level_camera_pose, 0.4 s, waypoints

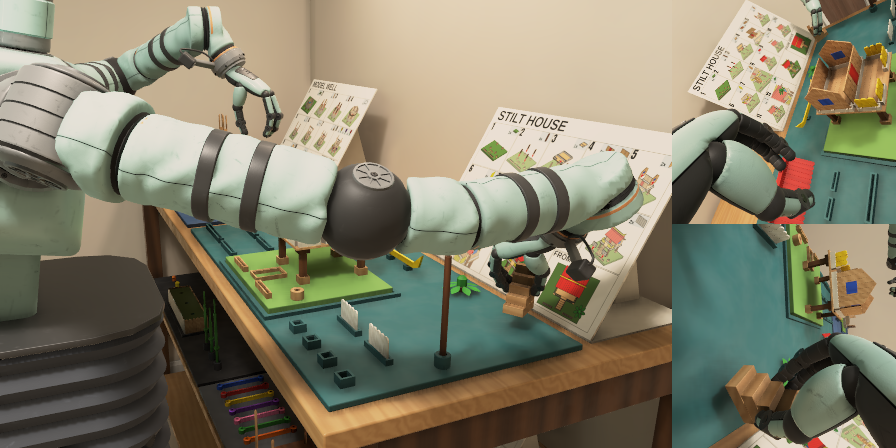R 252 321 802, 26 88 40, -84 -1 55, 24, tips 13 21 104, 18 57 105, 3 57 106. L -145 161 1152, 0 100 -1, -97 0 24, 30, tips 13 -18 105, 18 -61 105, 4 -61 106. Base. Camera 388, 0 28 96, 100 0 0
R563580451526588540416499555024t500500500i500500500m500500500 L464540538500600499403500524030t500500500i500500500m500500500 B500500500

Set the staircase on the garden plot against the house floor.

R558573450526588540416499555010t501510498i500495499m500496499 L464541538500600499403500524030
